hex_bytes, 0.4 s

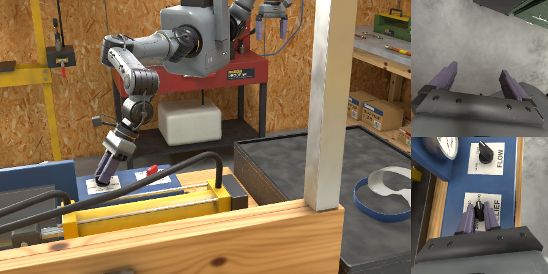R -298 613 1231, -49 82 -29, -51 0 86, 23. L 249 372 1942, -2 100 -5, -93 -4 -37, 94. Base. Camera 1581, -1 38 93, 100 2 0

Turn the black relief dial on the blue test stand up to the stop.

8168057B48058017F79DD800800800800800800000800800800
